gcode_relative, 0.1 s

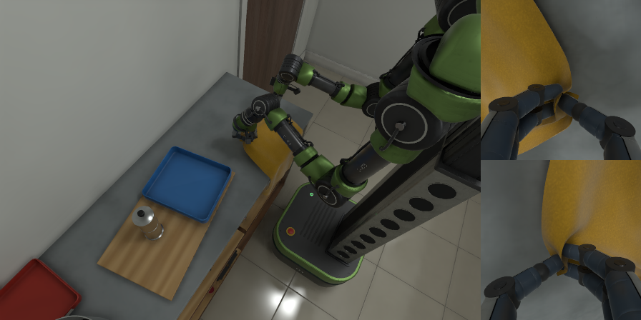R 494 -97 67, 7 31 -95, -38 89 27, 0, tips 0 -5 141, 12 8 145, -12 6 144. L 499 113 68, 3 -16 -99, 80 60 -7, 0, tips 0 5 142, 12 -7 144, -12 -8 145. Base. Camera 184 694 978, 26 -45 -85, -84 -55 4

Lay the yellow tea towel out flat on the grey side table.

T1 G91 G1 X10.3 Y-0.4 Z-2.4 A0.1 B-0.1 C-0.5 S0.1
T2 G91 G1 X9.1 Y0.6 Z-3.2 A-0.2 B0.2 C0.4 S0.0
